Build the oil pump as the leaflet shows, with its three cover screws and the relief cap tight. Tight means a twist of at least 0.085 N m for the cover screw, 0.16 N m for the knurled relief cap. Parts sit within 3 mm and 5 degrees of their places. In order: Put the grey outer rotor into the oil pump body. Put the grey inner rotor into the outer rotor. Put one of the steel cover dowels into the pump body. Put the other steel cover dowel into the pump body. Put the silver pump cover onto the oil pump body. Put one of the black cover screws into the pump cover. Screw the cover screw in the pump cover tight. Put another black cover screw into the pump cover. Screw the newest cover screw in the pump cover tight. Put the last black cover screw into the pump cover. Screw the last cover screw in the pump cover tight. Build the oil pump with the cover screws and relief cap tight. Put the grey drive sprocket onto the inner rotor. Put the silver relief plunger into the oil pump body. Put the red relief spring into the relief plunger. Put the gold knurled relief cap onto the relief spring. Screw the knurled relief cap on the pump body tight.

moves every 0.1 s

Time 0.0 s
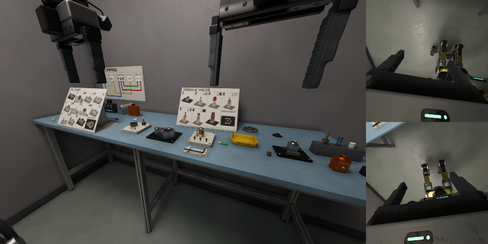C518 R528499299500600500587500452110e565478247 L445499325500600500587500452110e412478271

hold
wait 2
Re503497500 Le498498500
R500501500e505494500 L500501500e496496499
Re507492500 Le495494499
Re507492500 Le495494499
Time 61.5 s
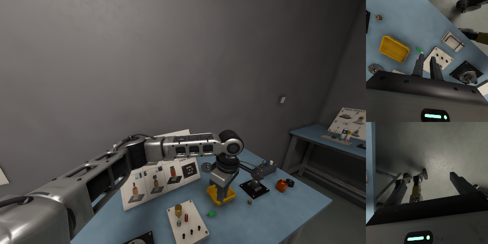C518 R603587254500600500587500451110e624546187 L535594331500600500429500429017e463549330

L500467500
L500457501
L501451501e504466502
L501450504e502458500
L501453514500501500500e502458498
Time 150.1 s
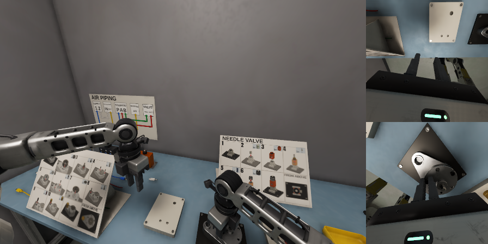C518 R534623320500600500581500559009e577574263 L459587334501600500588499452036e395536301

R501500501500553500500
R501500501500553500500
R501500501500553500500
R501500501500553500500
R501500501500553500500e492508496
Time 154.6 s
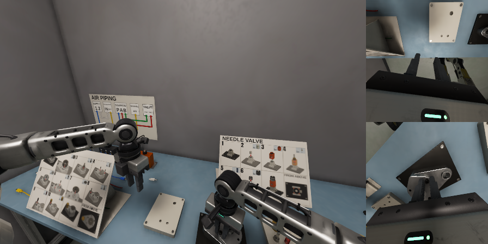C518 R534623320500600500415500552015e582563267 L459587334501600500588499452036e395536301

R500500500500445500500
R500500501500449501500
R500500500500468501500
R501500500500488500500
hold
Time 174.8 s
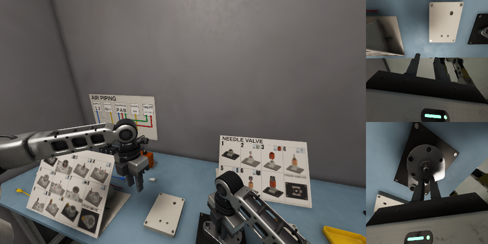C518 R534623320500600501547501412015e572582260 L459587334501600500588499452036e395536301

R500500500500444500500
R499500500500444500500
R500500500500444500500
R500500500500444500500
R500500500500444500500
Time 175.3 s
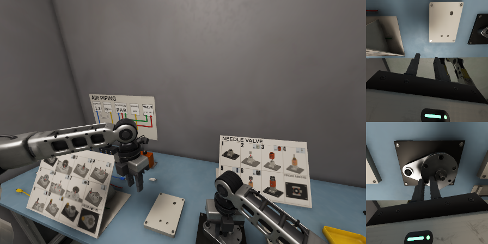C518 R534623320500600500600500506015e577576262 L459587334501600500588499452036e395536301

R500500500500444500500e508486505
R500500500500444500500
R500500500500444500500
R500500500500444500500
R500499500500444500500
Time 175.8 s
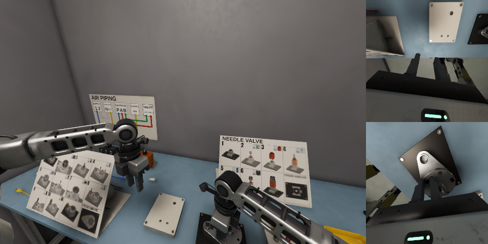C518 R534623320499600500546500589015e580570264 L459587334501600500588499452036e395536301

R500500500500444500500
R500500500500444500500
R500500500500444500500
R500499500500444500500
R500500500500444500500e504489503
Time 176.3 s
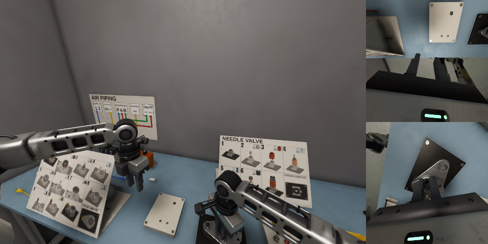C518 R534623320500600499448500585015e581565266 L459587334501600500588499452036e395536301

R500500500500444500500
R500500500500444500500
R500499500500444500500
R500500500500444500500
R500500500500444501500
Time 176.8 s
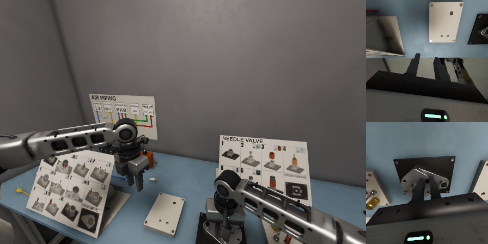C518 R534623320500600500400500499015e582560267 L459587334501600500588499452036e395536301

R500500500500447501500
R500500500500467500500
R500500500500488500500
hold
hold
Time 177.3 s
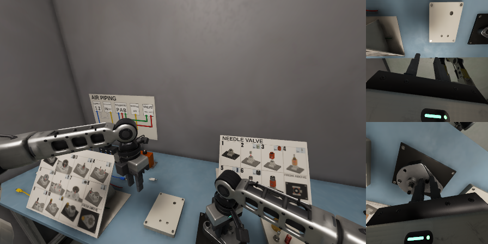C518 R534623320500600500409500460015e583559268 L459587334501600500587499452036e395536301

R500500500500500500485
hold
hold
hold
R500500500500504500500e501497500
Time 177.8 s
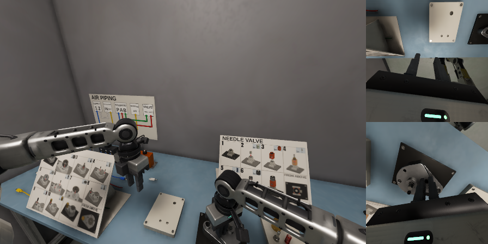C518 R534623320500600500408500460009e583559268 L459587334501600500587499452036e395536301

R500500500500523500500e500499500
R500500500500544500500
R500500500500554500500
R500499500500556500500
R500499500500556500500
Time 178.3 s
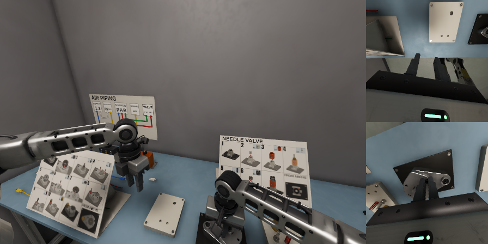C518 R534623320500600500409500541009e582562267 L459587334501600500587499452036e395536301

R500499500500556500500
R500499500500556500500e498505499
R500499500500556500500
R500499500500556500500
R500499500500556500500
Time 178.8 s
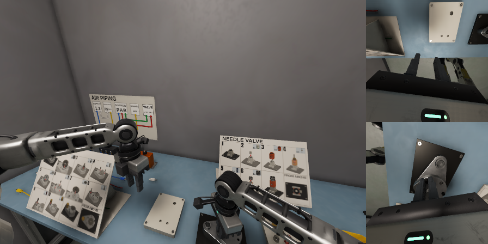C518 R534623320500600500489500599009e581566265 L459588334501600500588499452036e395536301

R500499500499556500500
R500499500499556500500
R500499500500556500500e497507498
R500499500500556500500
R500499500500556500500
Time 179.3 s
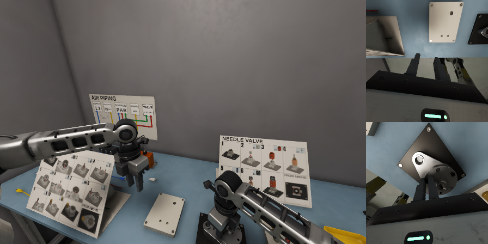C518 R534623320500600500580500561009e579571264 L459588334501600500588499452036e395536301

R500499500500556500500
R500499500500556500500
R500499500500557500500
R500499500500557500500e495509497
R500499500500556500500
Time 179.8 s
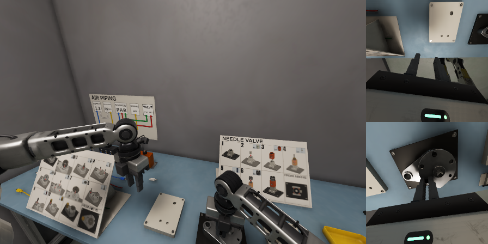C518 R534623320500600500592500462009e576576262 L459587334501600500588499452036e395536301

R500499500500556500500
R500499500500556500500
R500499500500556500500
R500499500500556500500
R500499500500556500500e489509496
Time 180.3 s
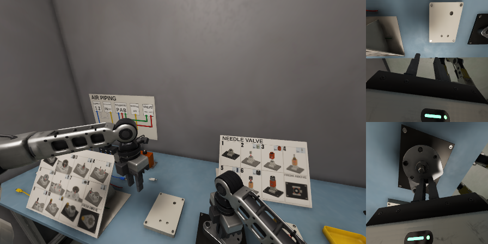C518 R533623320500600500515500401009e570583259 L459587334501600500588499452036e395536301

R500499500500552500500
R500499500500533500500
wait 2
R500499500500500500500
hold
R500499500500500500515
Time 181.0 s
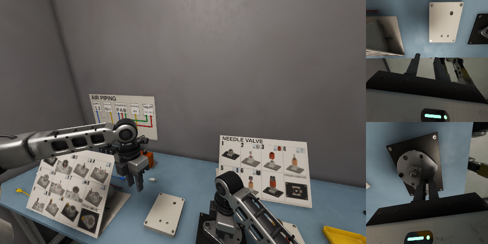C518 R533623320500600500475500403009e567585258 L459587334501600500587499452036e395536301

R500499500500500500506
hold
hold
R500500500500496500500
R500500500500477500500
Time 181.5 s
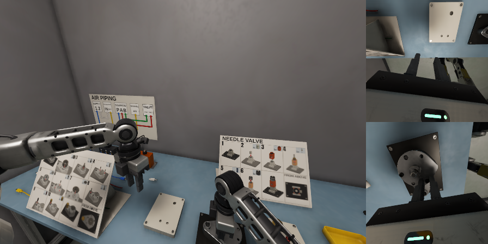C518 R533623320500600500477500403015e567585258 L459587334501600500588499452036e395536301

R500501500500456499500
R501501500500446500500
R501500500500444500500e515487505
R500499500500444500500
R500500500500444500500
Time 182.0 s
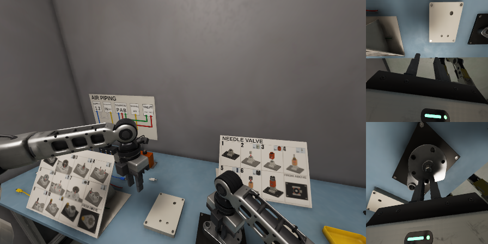C518 R534623320500600500564500423015e573579261 L459587334501600500588499452036e394536301

R500500500500444500500
R500500500500444500500
R500500500500444500500
R500500500500444500500
R500500500500444500500e508486505
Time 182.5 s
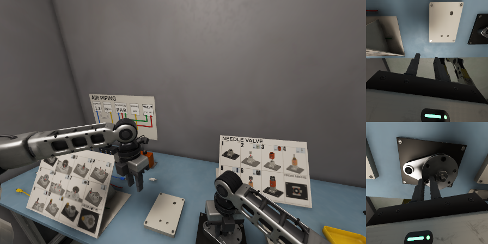C518 R534623320500600501600500506015e578574263 L459587334501600500588499452036e395536301

R500499500500444500500
R500499500499444500500
R500500500499444500500
R500500500500444500500
R501500500500444500500
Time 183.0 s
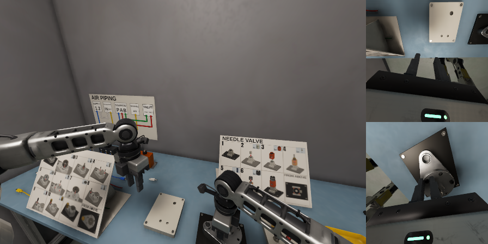C518 R534623320500600500537500593015e580568265 L459587334501600500588499452036e395536301

R500500500500444500500
R500500500500444500500
R499500500500444500500
R500500500500444500500e503489503
R500499500500444500500
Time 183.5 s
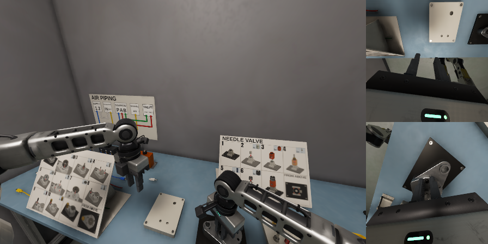C518 R534623320500600500439500579015e582563266 L459587334501600500588499452036e395536301

R500499500500444501500
R500500500500444501500
R501500500500444500500
R500500500500444500500
R499500500500448500500
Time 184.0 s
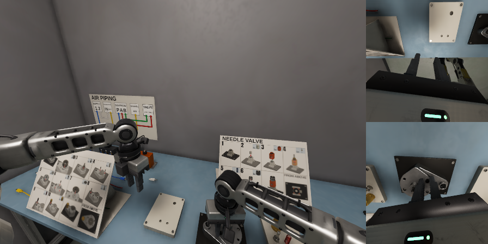C518 R534623320500600500401500488015e582560267 L459587334501600500587499452036e395536301

R500500500500467500500
hold
R500500500500498500500
hold
hold
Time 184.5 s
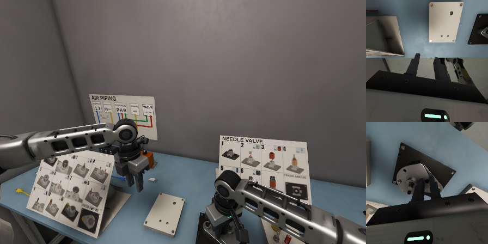C518 R534623320500600500408500460015e582559268 L459587334501600500588499452036e395536301

R500500500500500500485
hold
hold
hold
R500500500500504500500
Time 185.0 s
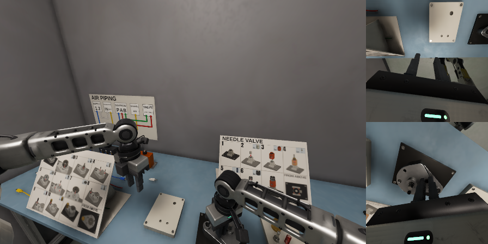C518 R534623320500600500408500460009e582559268 L459587334501600500588499452036e395536301

R500500500500522500500e501499500
R500500500500541500500
R500500500500551500500
R500500500500553500500
R500500500500553500500
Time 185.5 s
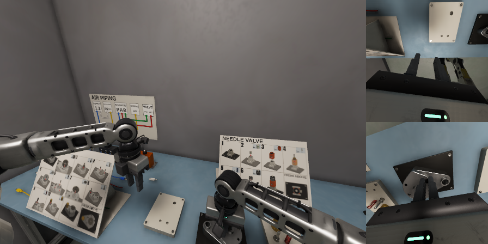C518 R534623320500600500407500537009e582561267 L459587334501600500588499452036e395536301

R500500500500553500500
R500500500500553500500
R500500500500553500500e498505499
R500500500500553500500
R500500500500553500500
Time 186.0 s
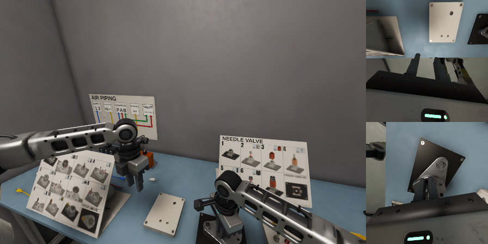C518 R534623320500600500479500598009e582565266 L459587334501600500588499452036e395536301

R500500500500553500500
R500500500500553500500
R500500500500553500500
R500500500500553500500e497506498
R500500500500553500500
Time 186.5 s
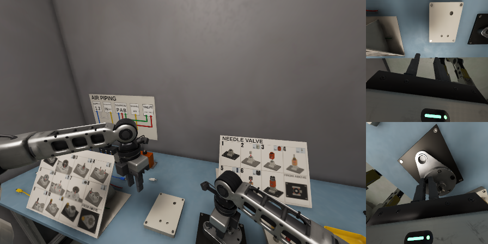C518 R534623320500600500562500578009e580570264 L459587334501600500587499452036e395536301

R500500500500553500500
R500500500500553500500
R500500500500553501500
R500500500500553501500
R500500500500553500500
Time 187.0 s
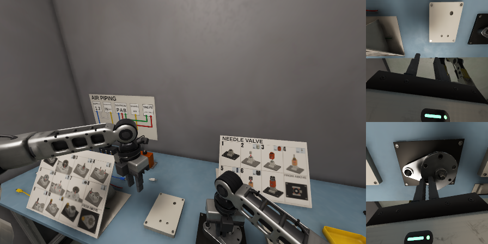C518 R534623320500600500598500483009e577575262 L459588334501600500587499452036e395536301

R500500500500553500500e494508498
R500500500500553500500
R500500500500553500500
R500500500500553500500
R500499500500553500500
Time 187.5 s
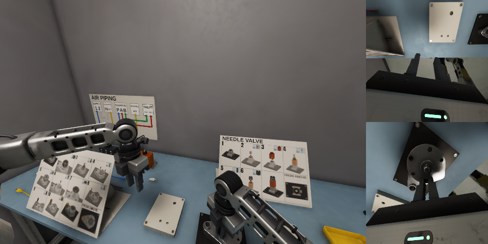C518 R534623320500600500541500409009e573581260 L459587334501600500588499452036e395536301

R500499500500553500500
R500500500500553500500e490509496
R500500500500550500514
R500500500500532500507
hold
